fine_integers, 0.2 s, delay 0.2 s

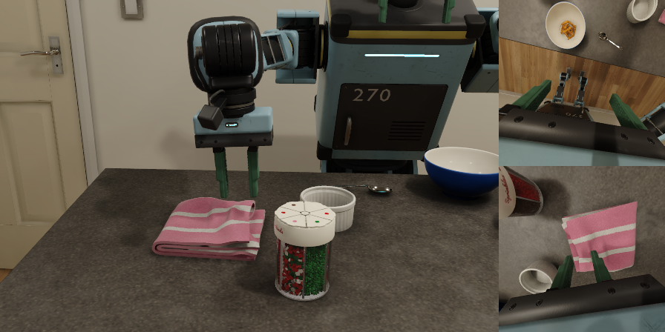R 682 -348 991, 2 7 -100, -3 -100 -7, 34. L 364 -31 1224, 0 0 -100, 0 -100 0, 110. Camera 1388 -294 1291, -94 -5 -35, -5 100 0
68180,-34781,99137,-30753,537,-266,3389,36429,-3116,122417,31413,-4,-1,11000

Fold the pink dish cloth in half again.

68160,-35062,102139,-31336,537,-567,3389,36427,-3119,122402,31409,1,-1,11000
